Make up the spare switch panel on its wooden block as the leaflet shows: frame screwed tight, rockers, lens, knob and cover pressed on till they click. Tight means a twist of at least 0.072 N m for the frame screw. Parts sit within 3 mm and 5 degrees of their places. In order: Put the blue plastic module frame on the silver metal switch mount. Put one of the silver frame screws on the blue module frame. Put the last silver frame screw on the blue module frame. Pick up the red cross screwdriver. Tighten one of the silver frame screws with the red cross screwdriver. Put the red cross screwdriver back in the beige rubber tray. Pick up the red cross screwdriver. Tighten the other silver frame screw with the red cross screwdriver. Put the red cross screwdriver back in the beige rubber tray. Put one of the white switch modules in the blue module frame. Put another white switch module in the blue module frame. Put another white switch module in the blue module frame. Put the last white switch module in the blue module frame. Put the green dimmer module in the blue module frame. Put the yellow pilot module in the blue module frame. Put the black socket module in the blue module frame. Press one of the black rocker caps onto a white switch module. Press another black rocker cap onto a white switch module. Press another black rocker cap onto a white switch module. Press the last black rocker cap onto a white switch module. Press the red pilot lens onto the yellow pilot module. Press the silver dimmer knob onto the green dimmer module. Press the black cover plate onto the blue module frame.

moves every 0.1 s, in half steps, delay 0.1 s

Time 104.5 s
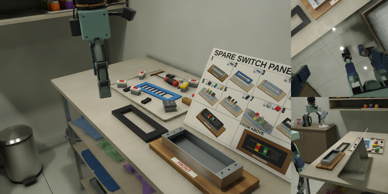C526 R473567402500600500525500403138e404471354

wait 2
B502503502
B503507504
B505511505
B506514506
B508517508
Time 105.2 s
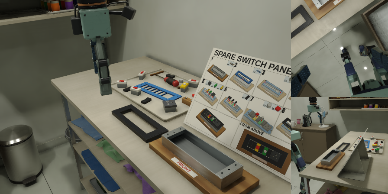C526 R473567406500600500526500403138e405471357

B509519510
B511522511
B512525513
B513528514
B514530515
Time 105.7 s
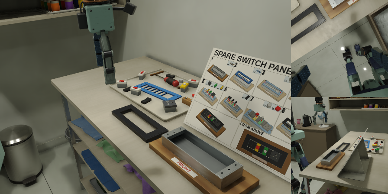C526 R473567423500600500530500405138e406471369

B515533516
B516534517
B517536518
B517537518
B518539519
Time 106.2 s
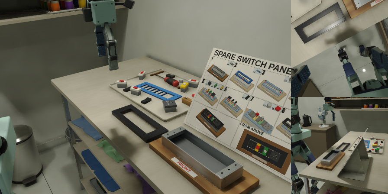C526 R471567448500600500536500407138e408471390

B518539520
B518539520
B518539519
B519540520
B519540520
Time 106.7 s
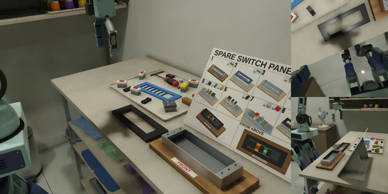C526 R467567477500600500542500409138e408471415

B518539519
B517538518
B516536518
B516535518
B516533517
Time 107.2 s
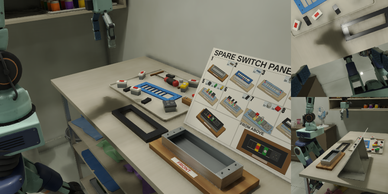C526 R461567505500600500549500413138e407471439

B515532516
B513529514
B512526513
B511523512
B510521510
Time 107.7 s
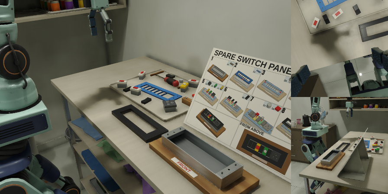C526 R455567527500600500554500416138e404471458

B509518509
B507515507
B505511506
B504508504
B503505503
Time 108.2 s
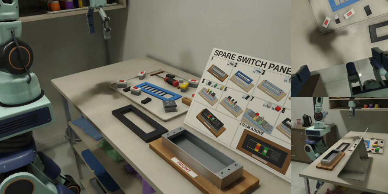C526 R451567538500600500556500417138e402471469

hold
hold
hold
hold
R506500500500500500460
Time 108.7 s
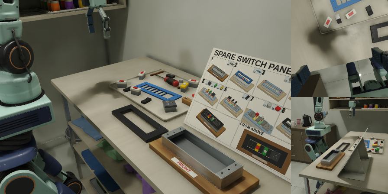C526 R451567539500600500556500417138e402471470

R534498501500498500460
R568498503500496500460
R598498504500496500460
R614496503500496500460
R621494503500494500460
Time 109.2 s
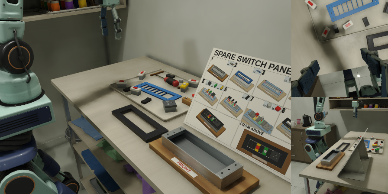C526 R467567540500600500558500419093e408473476

R625498503500494500500
R617516504501494497500
R610536502501494497500
R589558502501496497500
R570576502501496497500
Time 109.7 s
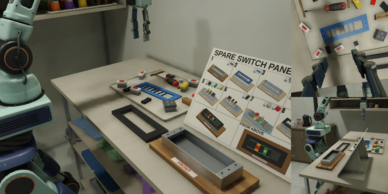C526 R498571540499600500563500422061e427483488

R547580503
R530578503
R520576502
R515578501
R511578503
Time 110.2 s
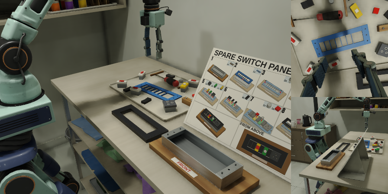C526 R509592541500600500564500423061e439492495

R507578502
R505576503
R504576501
R502570499
R500556500
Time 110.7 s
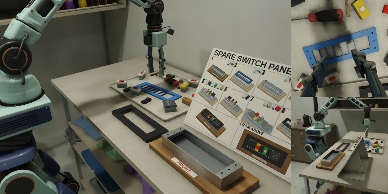C526 R510614541500600499564500423061e445500499

R500530500
hold
hold
hold
R499524496500498500500
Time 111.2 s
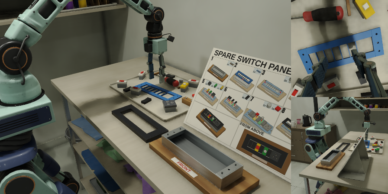C526 R511619541500600500564500423061e447503500

R498546494
R498558492501498502500
R499554496
R499542496
R499526498
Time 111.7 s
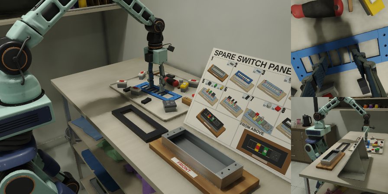C526 R510631539499600500565500424061e451507502

R498512501
hold
hold
hold
R500504500500500500482
hold
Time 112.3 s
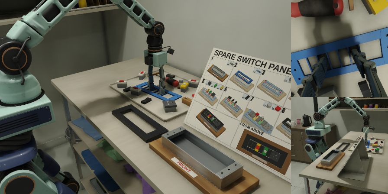C526 R510633539500600500565500424061e451509502

hold
hold
hold
hold
hold
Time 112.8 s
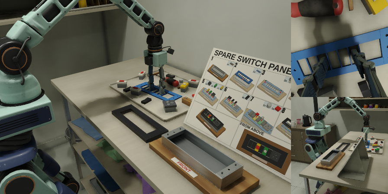C526 R510633539500600499565499424054e451509502

hold
hold
hold
R497474503
R496440499
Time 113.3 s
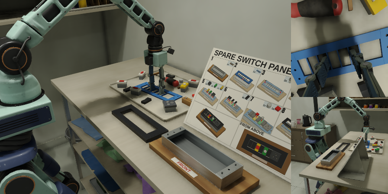C526 R510633539500600499565499424051e451509502

R491412486
R481406468
R461424439
R444450413500502500500
R437474397498504501500
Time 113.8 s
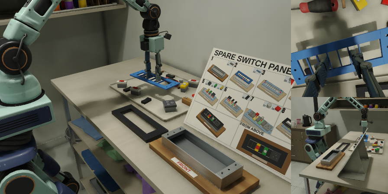C526 R505614532500600500565500424051e442494494

R441490391499504503500
R457500381
R479500377499502503500
R501500375499504503500
R518502376498506501500
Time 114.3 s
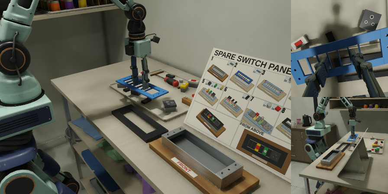C526 R492610502500600501563501422051e431481477

R536502377
R547500379498504501500
R556500383
R561500385498504501500
R562500387
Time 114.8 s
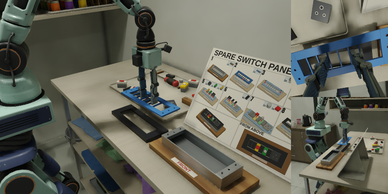C526 R502610469499600501560501420051e437481466

R563500389499504498500
R564500387
R563500385499504498500e546536462
R562500387499504498500
R561500390499504498500
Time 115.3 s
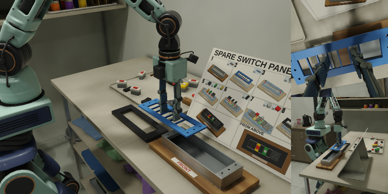C526 R519610438499600501557501418051e450490455

R558502395
R551504405499504498500
R539512433
R524518457
R511514482
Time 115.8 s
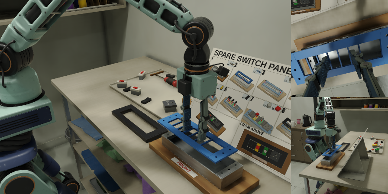C526 R533612412499600501555502416051e461502443

hold
hold
R500500500
hold
R501504497
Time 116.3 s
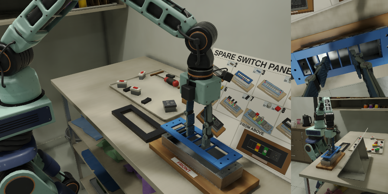C526 R535613410500600500555500417051e463504441

R501506497
R503508495
R503508495
R501508496
R501508497499498498500
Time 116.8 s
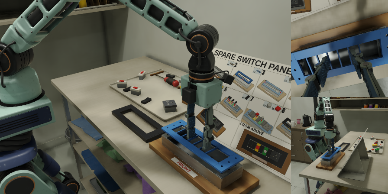C526 R535615409500600501555501416051e464506441

R502510499
R500510500
R500510500
R500508500
R500508500
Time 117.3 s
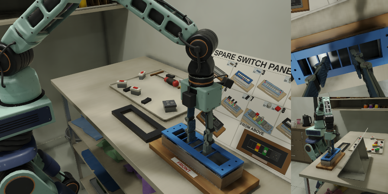C526 R535618409500600500556500417051e464506440

R500510500
R500510500
R500508500
R500508500
hold
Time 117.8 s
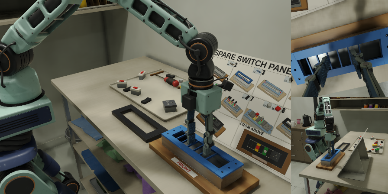C526 R535620409500600500556500417051e465507440

R500500500500500500500
hold
hold
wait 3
R500500500500500500515
R500500500500500500509
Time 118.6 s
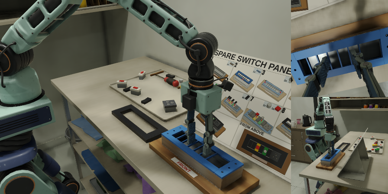C526 R535620409500600500556500417051e465507440

hold
hold
R500496500
R500482500
R496466506
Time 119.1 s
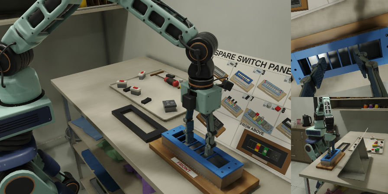C526 R535619409500600500556500417062e465507440

R487454523
R472454549501500502485
R456464578501498502500
R444478598500496500500
R440490606500496500500
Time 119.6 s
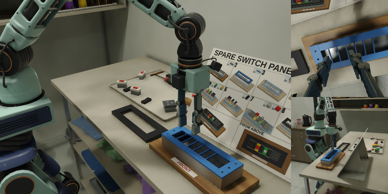C526 R528609421500600500557500418045e457497446

R440496606501496502500
R441500608501496502500
R444500611501496502500
R451500613501496502500
R464500615501496502500
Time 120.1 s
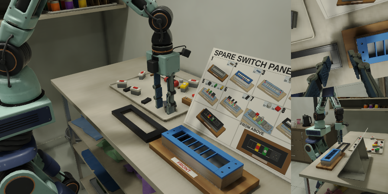C526 R512608451501600500559499420045e443485459

R482500618501496502500
R503500619501496502500
R529500615501496502500
R553500605501496502500
R575502593503496501500
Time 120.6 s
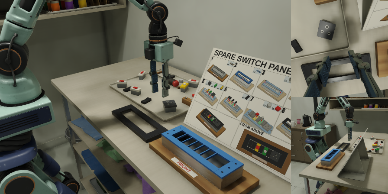C526 R513607482500600499562500422045e441485471

R587504585502496499500
R591512578502496499500
R584522569502496499500
R568536554
R548544537501498497500
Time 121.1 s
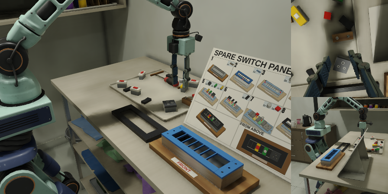C526 R535611504499600500565501424045e457502482

R525550519
R511544507
R504526501
hold
hold
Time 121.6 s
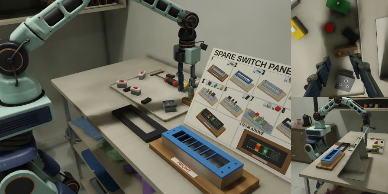C526 R540621508499600500566500425045e464513485

hold
R500502500500502500475
R500506500500506500500
R502510499500508500500
R500512500500508500500
